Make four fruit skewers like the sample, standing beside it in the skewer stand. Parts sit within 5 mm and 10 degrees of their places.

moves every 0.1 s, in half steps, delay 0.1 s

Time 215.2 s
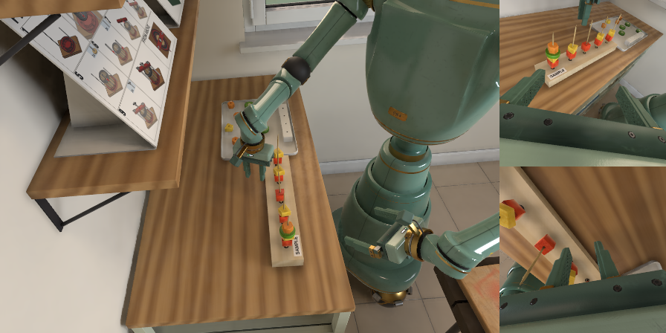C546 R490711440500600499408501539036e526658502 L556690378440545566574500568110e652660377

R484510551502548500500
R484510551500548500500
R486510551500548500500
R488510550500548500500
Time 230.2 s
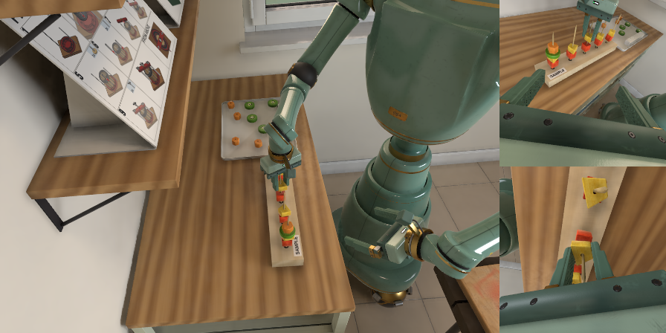C546 R510714432501600500412501453027e531662501 L556690378440545566574500568110e652660377

R500510500
R500510500
R500508500
R500506500
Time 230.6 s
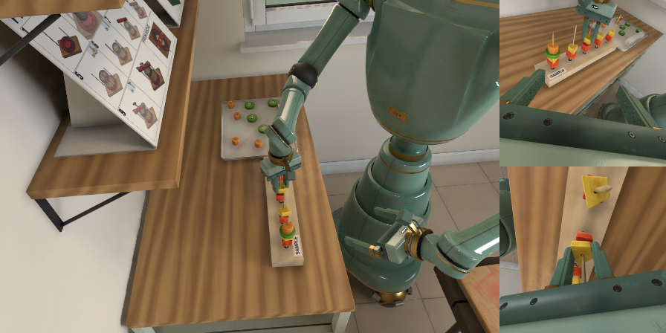C546 R510717432501600500412501453027e532662501 L556690378440545566574500568110e652660377

R500506500
R500504502
R500504502
hold
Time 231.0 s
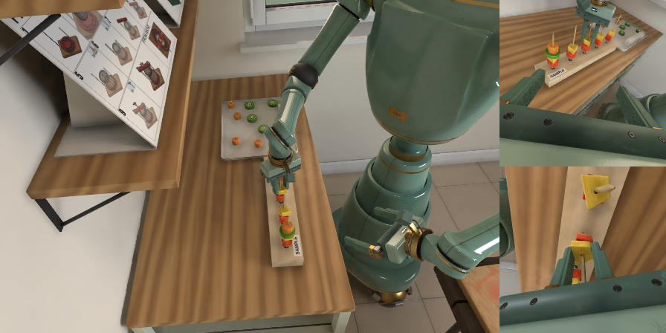C546 R510718432501600500412501453027e532662501 L556690378440545566574500568110e652660377

R500502500
hold
hold
hold
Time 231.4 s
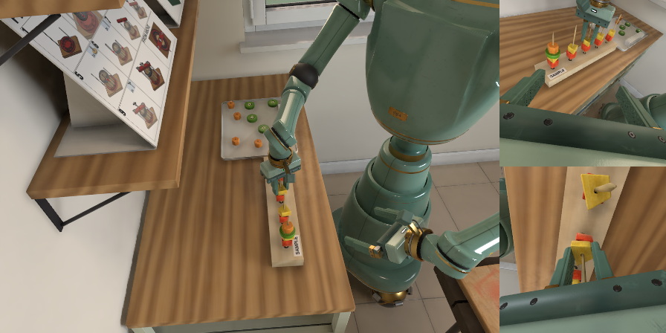C546 R510719432501600500412501453027e532662501 L556690378440545566574500568110e652660377

R500498502500500500515
R500498502500500500513
hold
hold
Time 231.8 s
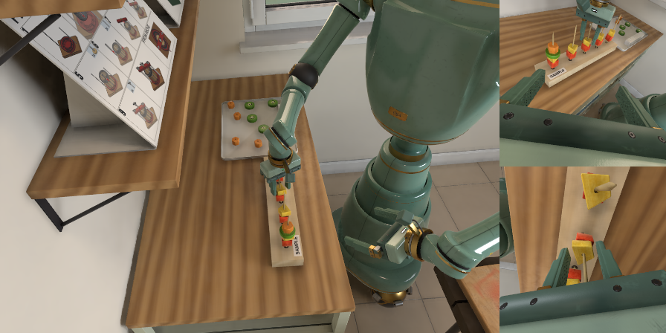C546 R510719432501600500412501453040e532662501 L556690378440545566574500568110e652660377

R500494502
R499480504
R493468512
R487464524
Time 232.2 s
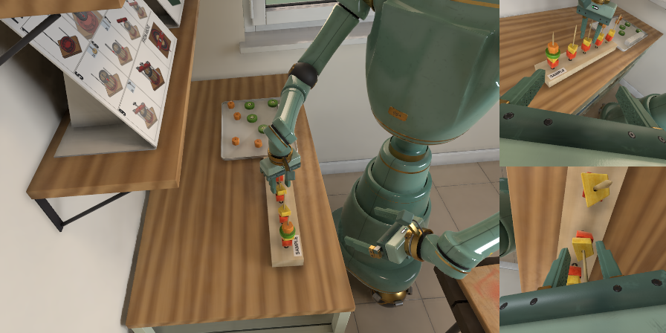C546 R510716432501600499412500453040e532662501 L556690378440545566574500568110e652660377

R483466531
R485472531
R489480523
R495490512
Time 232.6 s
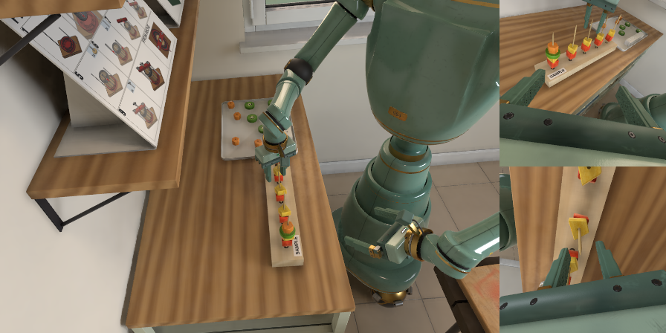C546 R506709438501600499412500453040e529662507 L556690378440545566574500568110e652660377

hold
hold
R485500508500510500500
R466500514500520500500
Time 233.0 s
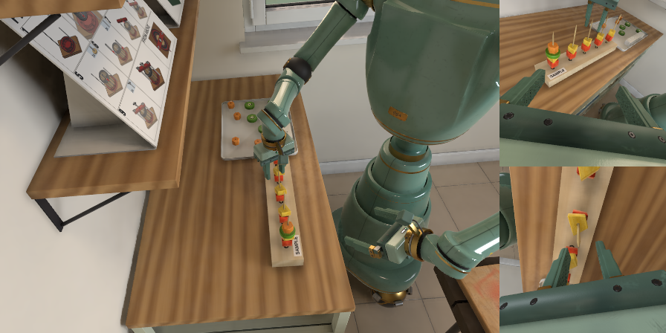C546 R506709439501600499411500454040e528661508 L556690378440545566574500568110e652660377

R450500523500530500500
R443500527500534500500e491494506
R447500534500536500500
R459502541500538500500
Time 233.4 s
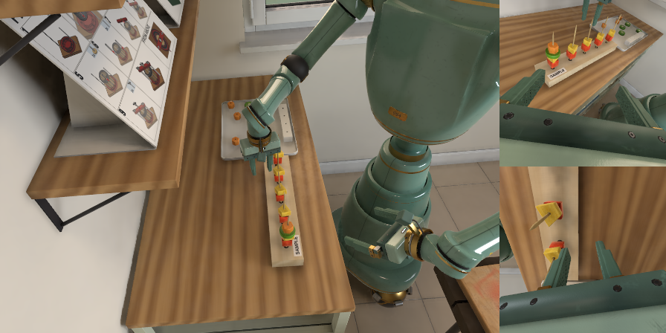C546 R495709444501600499403501475040e526660509 L556690378440545566574500568110e652660377

R472504552500538502500
R484506560500538502500
R494510565500538500500
R500512568500538500500
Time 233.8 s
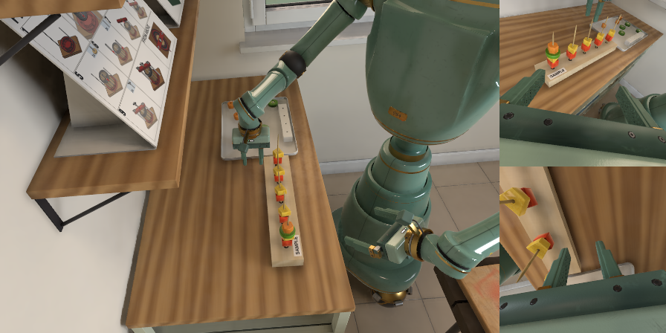C546 R489710455500600499400500504040e525661517 L556690378440545566574500568110e652660377

R502512567500538500500
R500510568500538500500
R500510568502536500500
R500510568502536500500
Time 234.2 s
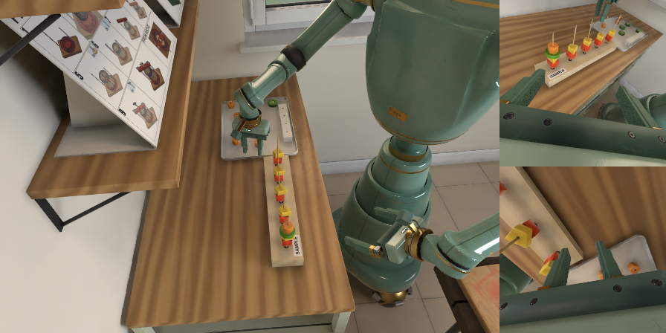C546 R489713470500600499405500532040e527662530 L556690378440545566574500568110e652660377

R499510570500538498500
R499510570500538498516
R501514570500538500500e521500552
R504516567500536500500
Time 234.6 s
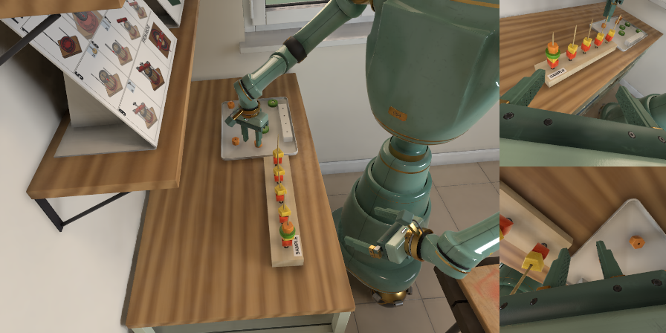C546 R488715485500600499418501558056e529662543 L556690378440545566574500568110e652660377

R508518564500536500500
R511522563500538500500
R514524565502538500500
R516524566502538500500
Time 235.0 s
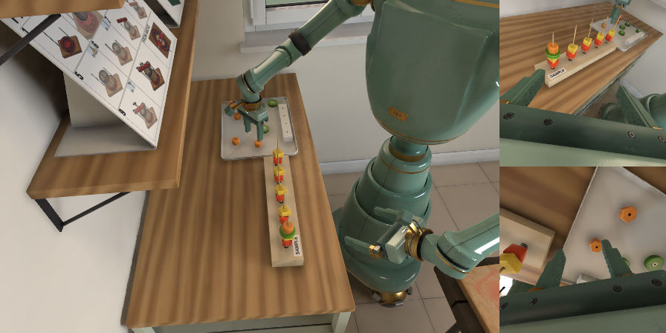C546 R490719499500600499438501578056e535661555 L556690378440545566574500568110e652660377

R518524564500536500500
R517524562500536500500e537498540
R519524559500538500500
R519526559500538500500
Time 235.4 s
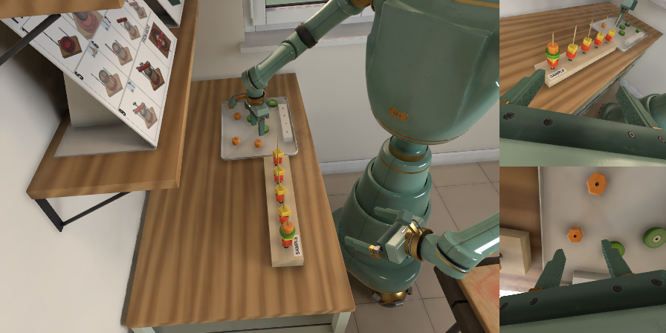C546 R494725513500600499462501592056e542660565 L556690378440545566574500568110e652660377

R517526562500538500500
R517524560500536500500
R515520552502530500500
R514516540502524500500
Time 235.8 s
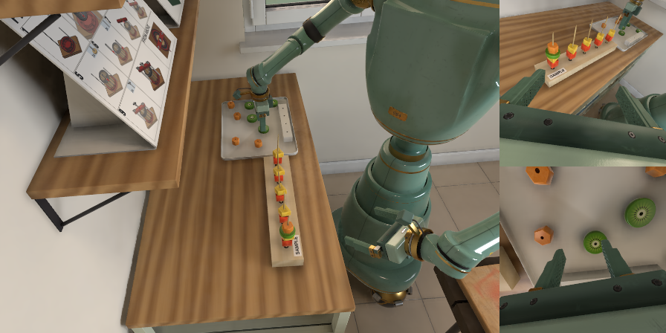C546 R497730526499600499488501599056e549659572 L556690378440545566574500568110e652660377

R508510523500514500500
R502502508
hold
hold
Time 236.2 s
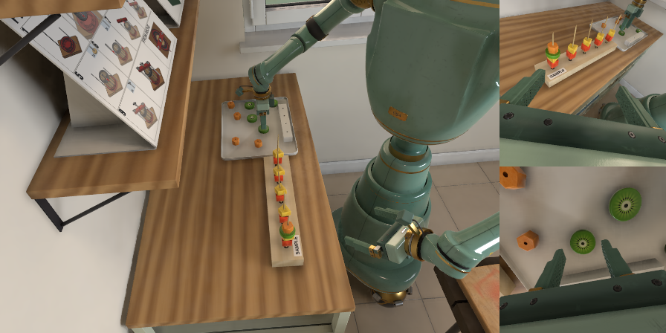C546 R498732530500600499497501600056e552658575 L556690378440545566574500568110e652660377

R500510500500498502503
R500520500
R500526500500500500497
R500526500
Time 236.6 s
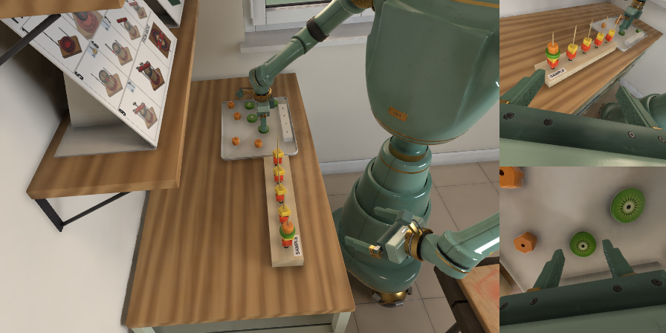C546 R498735530499600499496501600059e553659574 L556690378440545566574500568110e652660377

R500526500
R500522500
R500512502
hold
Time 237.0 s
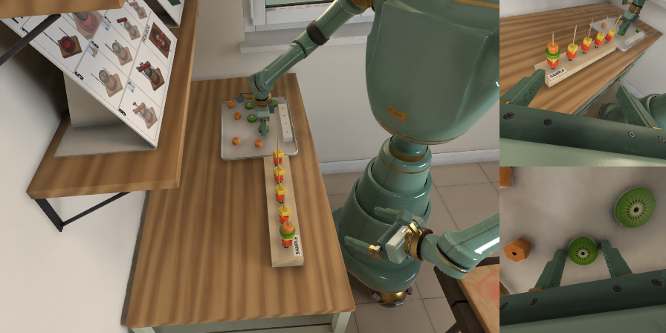C546 R498740530499600499497500600056e553661571 L556690378440545566574500568110e652660377

R500500502500500500503
R500500500500498500497
R500498500500498500497
R500498500500500500497
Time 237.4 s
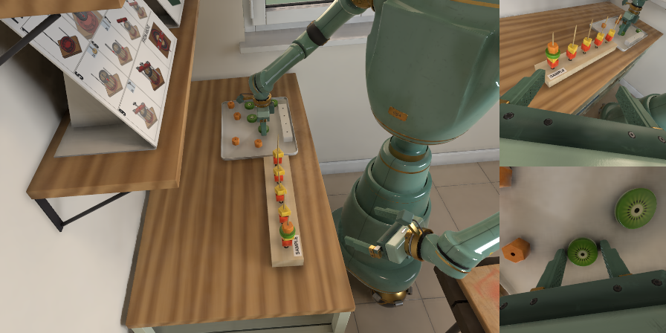C546 R498740530499600499496501600053e553662571 L556690378440545566574500568110e652660377

R502500500500502500497
R502500500500500500497
R500498500500500500497
R500498502500500500497
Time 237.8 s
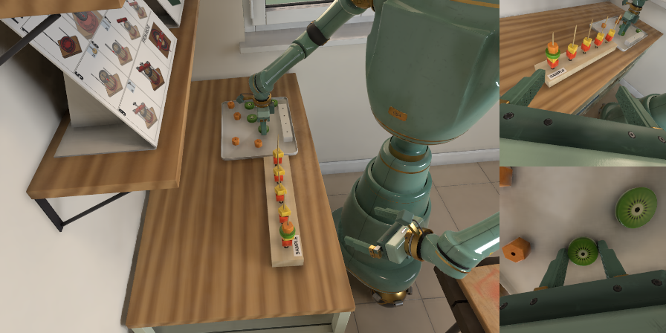C546 R498740530499600499496500600049e553662571 L556690378440545566574500568110e652660377

R500500502500500502497
R500500500500500500497
R500500500500500500497
hold
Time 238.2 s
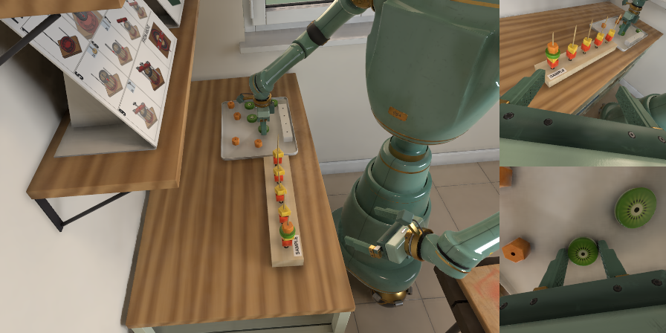C546 R498740530499600500496500600043e553662571 L556690378440545566574500568110e652660377

R502500500500500500497
hold
R500498500500500500497
hold
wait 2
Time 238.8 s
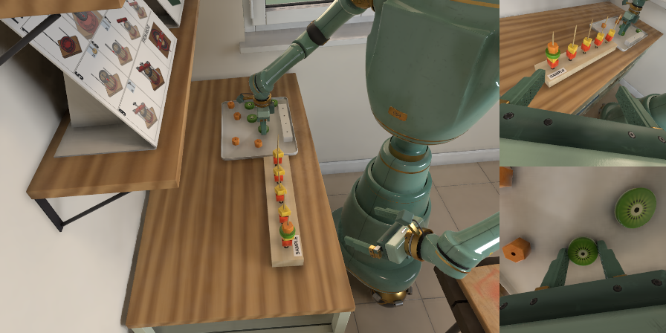C546 R498740530499600500496500600044e553661571 L556690378440545566574500568110e652660377

R500500500500500500497
hold
R500500500500500500497
R500500502500500500497
R500500502500500500497
R502500500500500500497
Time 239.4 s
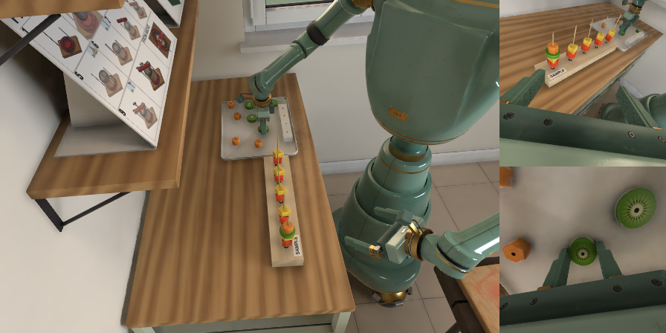C546 R498740530499600500496500600040e553661571 L556690378440545566574500568110e652660377

R502500500500500500497
R500500500500500500497
R500500500500500500497
R500500500500500500497
R500500500500500500497
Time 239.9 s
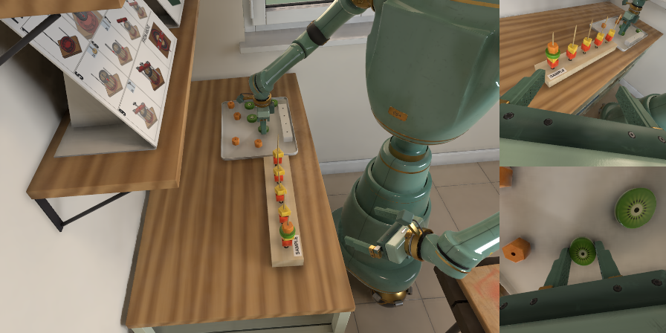C546 R498740530499600500496500600038e553661571 L556690378440545566574500568110e652660377

R500500500500500500497
R500500500500500500497
R500500500500500500497
R500500500500500500497
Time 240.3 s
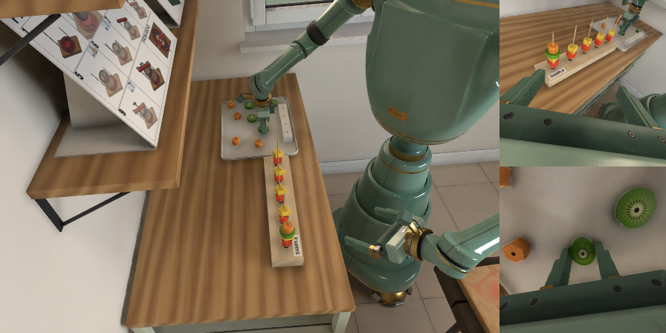C546 R498740530499600500496500600036e553662571 L556690378440545566574500568110e652660377

R500500500500500500497
R500500502500500500505
hold
hold
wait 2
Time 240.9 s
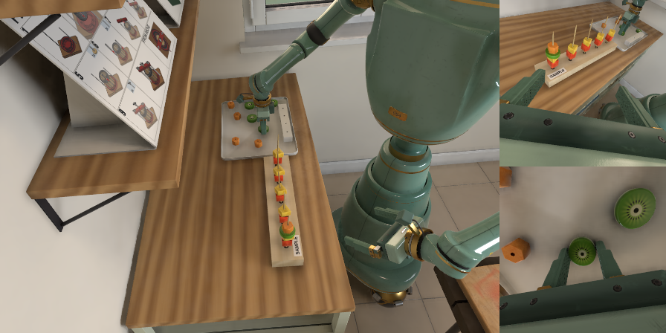C546 R498740530499600500496500600041e553661571 L556690378440545566574500568110e652660377

hold
hold
R502498500500500500497
R502498500500500500509
R500500500500500500490
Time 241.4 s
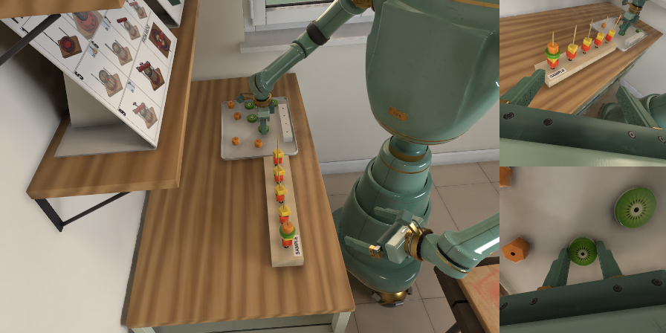C546 R498740530499600500496500600041e553661571 L556690378440545566574500568110e652660377

R500500500500500500514
R500500500
R500500500500500500497
hold
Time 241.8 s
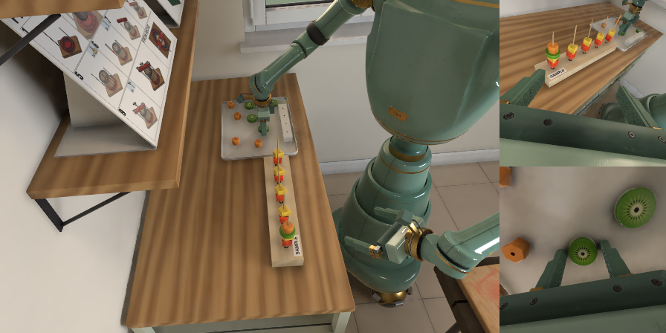C546 R498740530499600500496500600054e553661571 L556690378440545566574500568110e652660377

R500498500500500500497
hold
R500500500500500500497
hold
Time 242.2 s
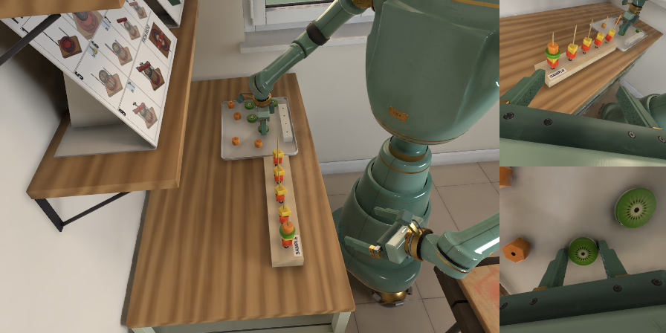C546 R498740530499600500496500600046e553661571 L556690378440545566574500568110e652660377

R500500500500500500497
hold
R500498500500500500497
hold
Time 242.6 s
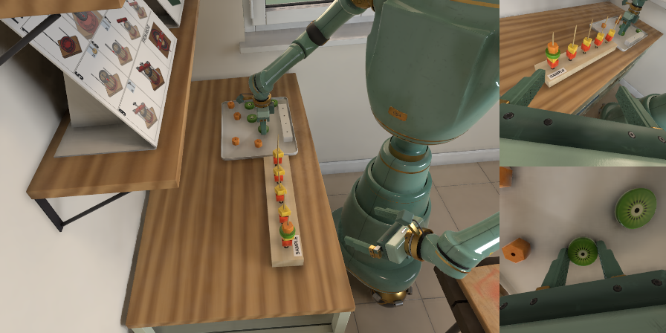C546 R498740530499600500496500600043e553662571 L556690378440545566574500568110e652660377

hold
hold
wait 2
R502482501
R502462500500500500497e501490514
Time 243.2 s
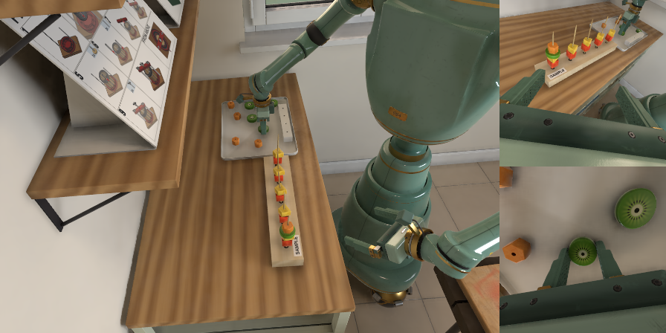C546 R498740530499600500496500600041e553661571 L556690378440545566574500568110e652660377

R501446487500500500496
R501440471500500500509
R504438450500500500497
R505438435500500500509
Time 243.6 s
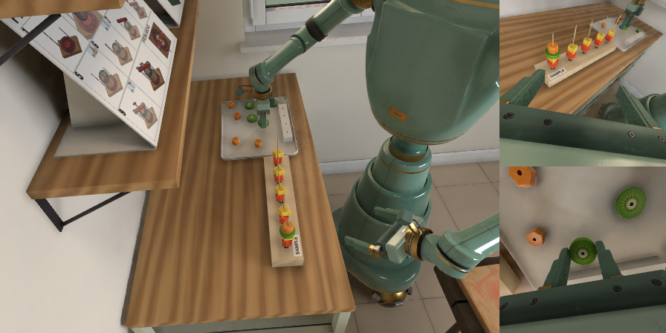C546 R498728526499600500496500600040e552659574 L556690378440545566574500568110e652660377

R506436431
R507434430
R507436428
R503440427e453500460
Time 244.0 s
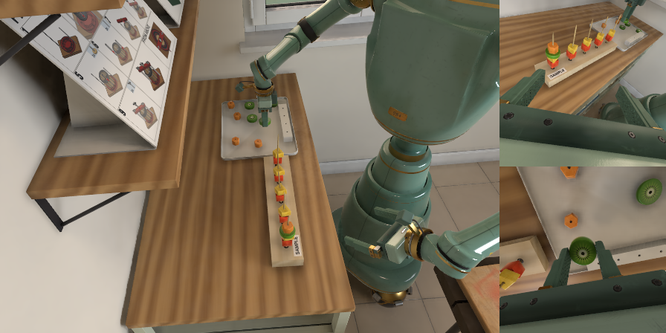C546 R500714511498600500496500600039e544657570 L556690378440545566574500568110e652660377

R504438425
R506438424
R504442425
R503450421e451494436
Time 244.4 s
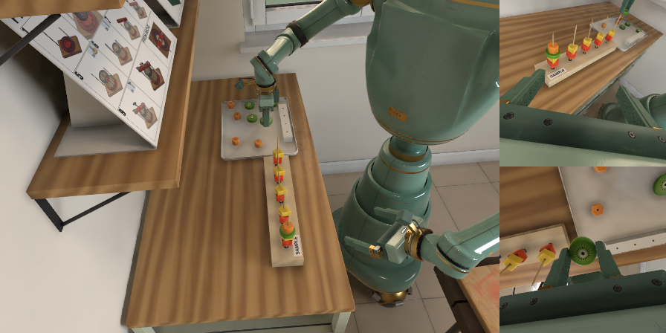C546 R501701494498600500496500600039e533656561 L556690378440545566574500568110e652660377

R506460414
R509472411
R508486407e477510415
R508496405
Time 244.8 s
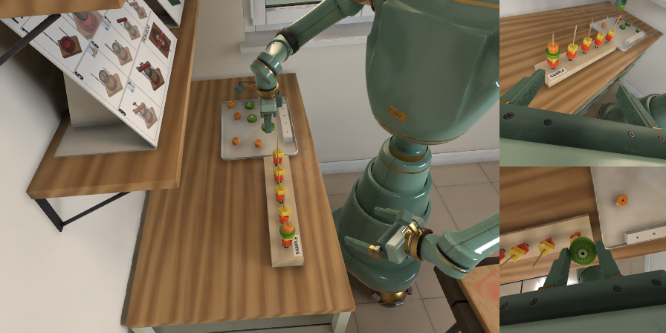C546 R502694476499600500496500600039e523655546 L556690378440545566574500568110e652660377

R506500406498502500500
R504500406e500510407
R504500406
R504498406
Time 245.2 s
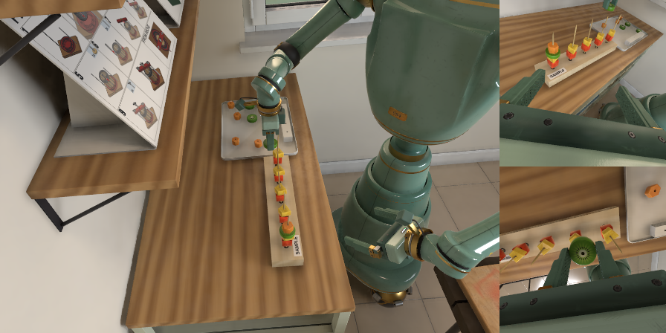C546 R503694455499600500497500600039e521657525 L556690378440545566574500568110e652660377

R503498404e513496404
R505498404
R505500402
R504502406
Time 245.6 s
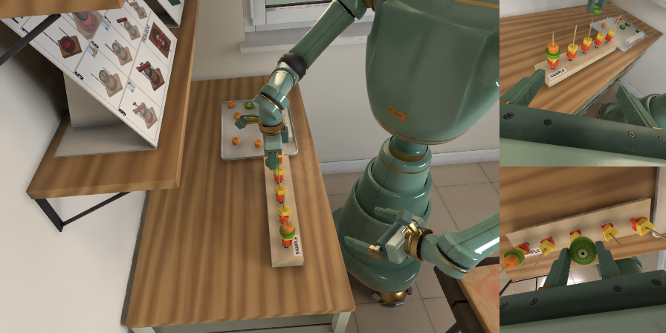C546 R504693434499600500497499600039e523656504 L556690378440545566574500568110e652660377

R506502414
R504500425
R504500439
R501500454
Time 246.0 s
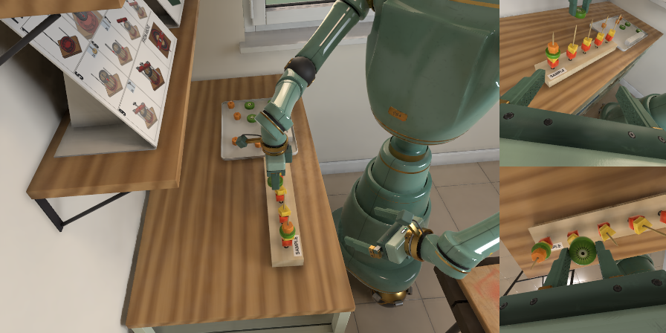C546 R505693416499600500497499600039e527649486 L556690378440545566574500568110e652660377

R500502475
hold
hold
R500500502
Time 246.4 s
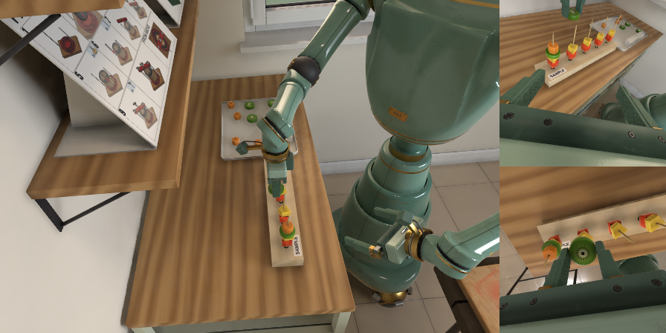C546 R505694412499600500497500600039e529646480 L556690378440545566574500568110e652660377

hold
R504500501
R511500501
R513500501
R513500501
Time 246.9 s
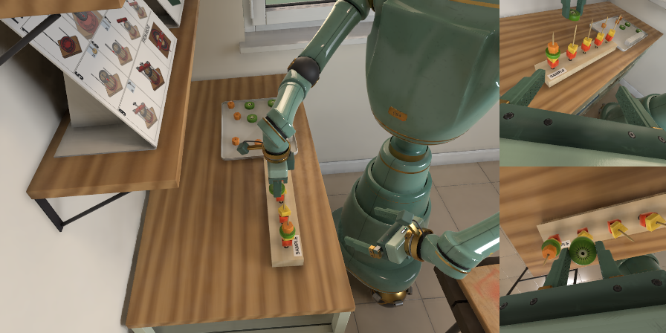C546 R506694412499600499497501600039e529646480 L556690378440545566574500568110e652660377

R513500501
R513500503
R513502503
R513502503
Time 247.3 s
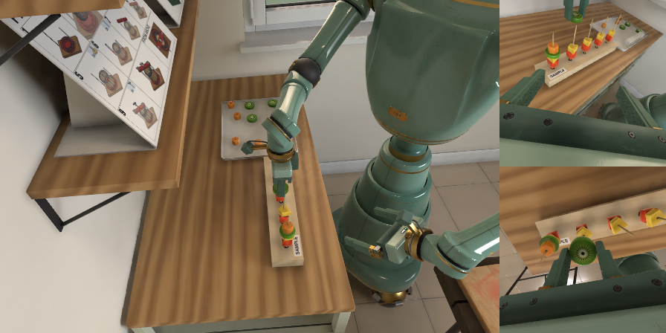C546 R509694412499600499497500600039e530648481 L556690378440545566574500568110e652660377

R513502501
R510502500
R506504501
R502506501
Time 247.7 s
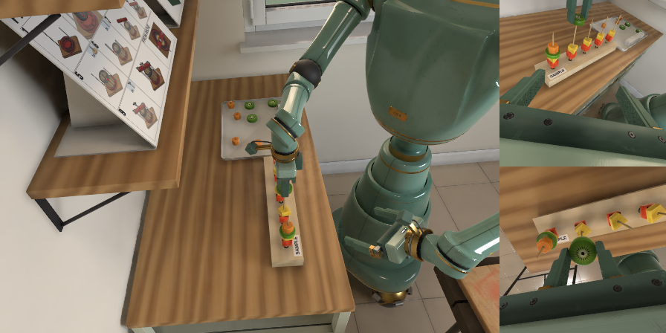C546 R511695412499600500497500600039e531649482 L556690378440545566574500568110e652660377

R500506502
R500506500
R500506500
R500506500
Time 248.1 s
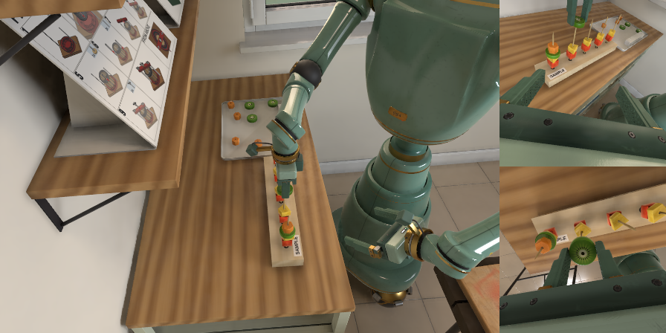C546 R511696412499600500497500600039e531650482 L556690378440545566574500568110e652660377

R500508502
R500510502
R500512500
R500510500
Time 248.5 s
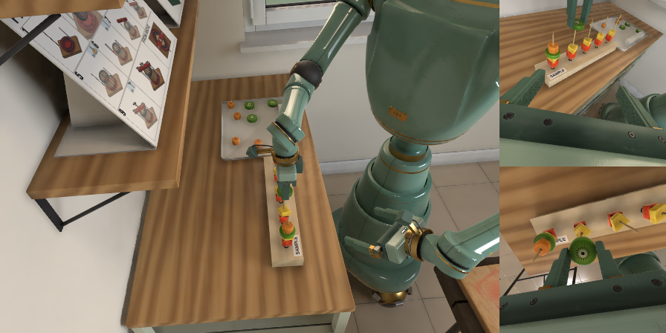C546 R511698412499600500497500600039e531650482 L556690378440545566574500568110e652660377

R500510500
R500510500
R500510498
R500510498
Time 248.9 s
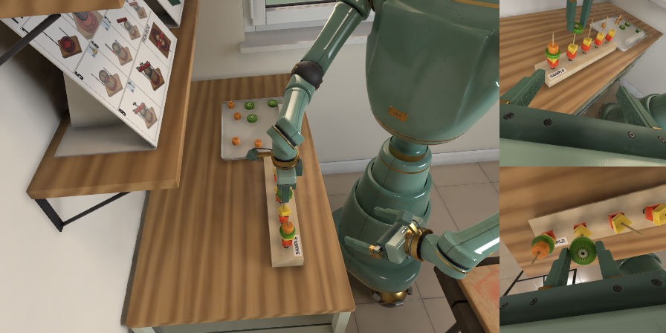C546 R511701412499600500497500600039e532650482 L556690378440545566574500568110e652660377

R500510498
R500510500
R500510502
R500510500
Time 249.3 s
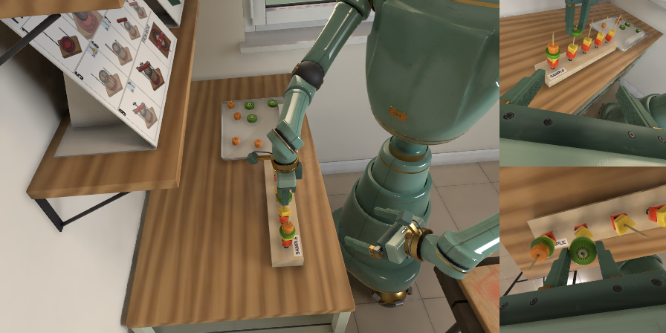C546 R511703412499600500497500600039e533650481 L556690378440545566574500568110e652660377

R500510500
R500510500
R500510500
R500510500
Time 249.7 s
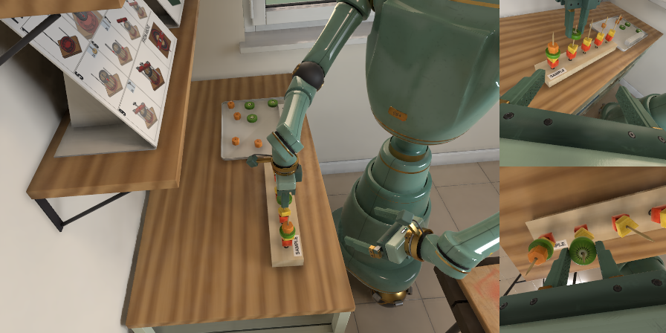C546 R511706412499600500497500600039e533651481 L556690378440545566574500568110e652660377

R500510500
R500510502
R500510502
R500510500
